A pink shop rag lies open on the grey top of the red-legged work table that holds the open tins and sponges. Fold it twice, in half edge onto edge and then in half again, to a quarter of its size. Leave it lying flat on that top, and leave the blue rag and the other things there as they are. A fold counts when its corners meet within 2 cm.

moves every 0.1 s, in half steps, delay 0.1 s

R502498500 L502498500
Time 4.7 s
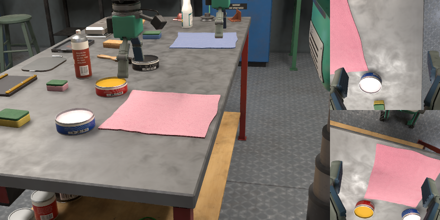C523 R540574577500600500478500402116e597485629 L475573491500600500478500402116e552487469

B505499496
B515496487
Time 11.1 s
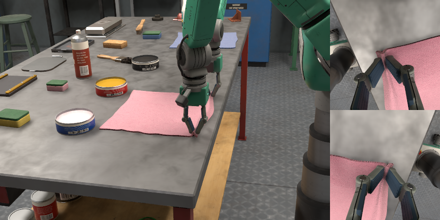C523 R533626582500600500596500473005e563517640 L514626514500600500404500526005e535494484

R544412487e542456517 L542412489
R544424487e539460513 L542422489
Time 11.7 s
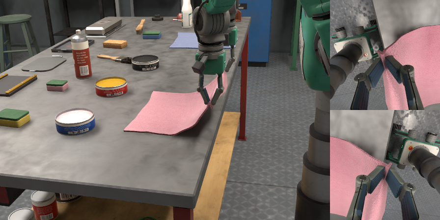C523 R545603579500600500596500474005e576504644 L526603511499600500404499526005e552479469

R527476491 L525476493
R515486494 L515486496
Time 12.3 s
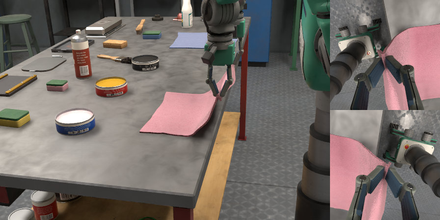C523 R550598578500600500596500474005e580500644 L531598510500600500404500526005e557477465

hold
R465498510 L469498508
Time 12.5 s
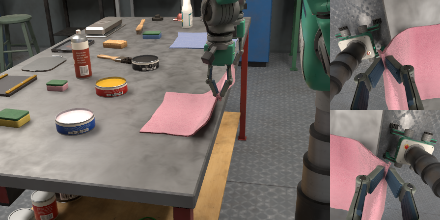C523 R550598578500600500596500474005e580500644 L531598510500600500404500526005e557477465

R429500522500498500500e479530512 L435500519500498500500
R412502526e474536513 L419504525
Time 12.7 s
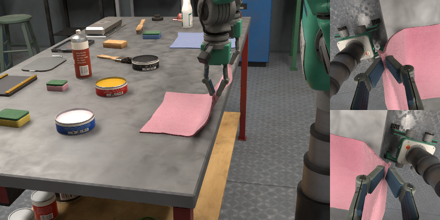C523 R545598579500600500596500474005e579501644 L526598511500600500403500526005e555477465

R414504526500498500500e473534505 L419504525500498498500
R417512524498498496500e464540500 L419510523499498494500
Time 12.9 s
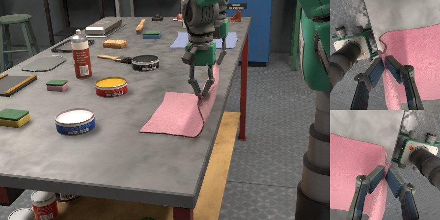C523 R535599582501600499597499474005e576505646 L517599514501600500403501525005e550480466

R417524522497500488500e450554494 L417522520497500490500
R415540520498500486500e443564487 L417542520496500485500
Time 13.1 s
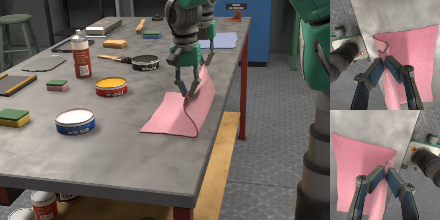C523 R526601585504600499597495475005e573509646 L508600516504600499403504525005e542485467

R419552519498500486500 L421554519496500485500
R434558516497500488500 L434560516497500488500
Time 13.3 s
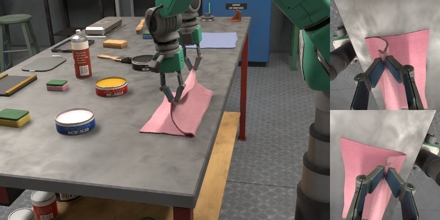C523 R518604587509600498596490475005e566516645 L500604518509600497404509525005e533492469

R446562514497500490500 L444560514499500490500
R456560511497500492500 L456558511499500492500
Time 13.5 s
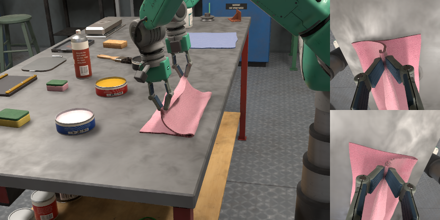C523 R509613589516599496596484475005e561523643 L491613521516599496404516524004e525501472

R465552508498500496500 L467552508498500496500
R479538506500500498500 L479540506498500498500
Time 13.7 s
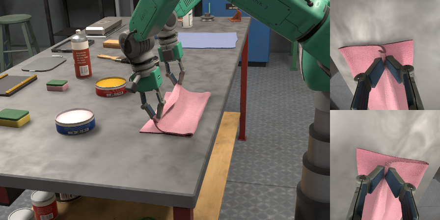C523 R504620591519598495595480476005e557530640 L486619522519598495405520524005e519509474

R490528503500500498500e483538492 L488528503
R496514502 L496512502500500500500
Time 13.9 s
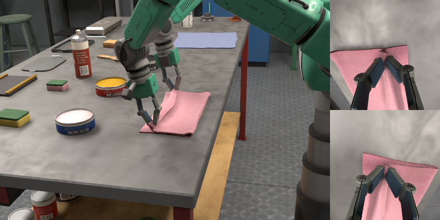C523 R502623591520598495595479475005e554533639 L484623522520598495405521524005e516514476

hold
hold
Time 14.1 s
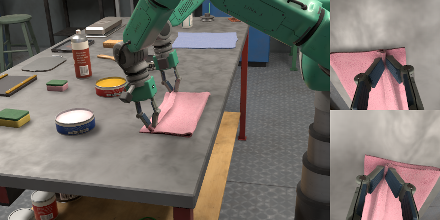C523 R501625591521598495595479476005e553536639 L483625523520598495405521524005e515516477

R504496498
L502498500
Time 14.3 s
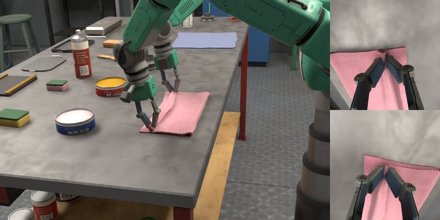C523 R501625591520598495595479476005e553536639 L483625523520598495405521524005e515515477

hold
hold
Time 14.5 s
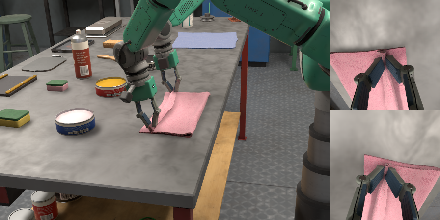C523 R501625591520598495595479476005e553536639 L483625523520598495405521524005e515515477

L504498500
hold
hold
